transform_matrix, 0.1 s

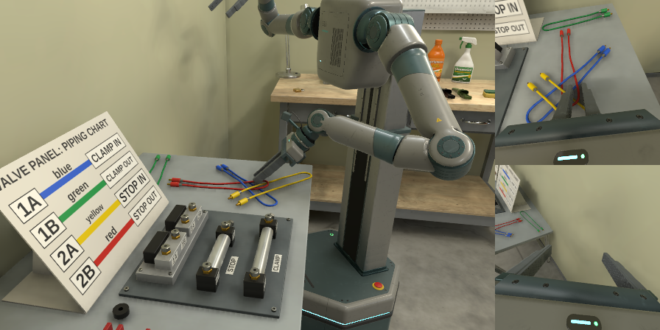R 423 -435 483, 76 14 -64, 30 -94 16, 128. L 482 243 25, 65 -28 -71, -40 -92 0, 22. Base. Camera 839 1250 549, -28 -87 -41, -95 30 0
right matrix: 0.576 0.303 0.760 0.423 0.314 -0.939 0.137 -0.435 0.755 0.160 -0.636 0.483; gripper: 0.128
left matrix: 0.652 -0.396 0.647 0.482 -0.281 -0.918 -0.279 0.243 0.704 0.000 -0.710 0.025; gripper: 0.022
base: 0.000 0.000 0.000

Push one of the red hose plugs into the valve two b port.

right matrix: 0.575 0.303 0.760 0.423 0.315 -0.939 0.136 -0.435 0.755 0.161 -0.635 0.483
left matrix: 0.649 -0.388 0.654 0.482 -0.274 -0.922 -0.275 0.243 0.710 -0.001 -0.704 0.025; gripper: 0.000
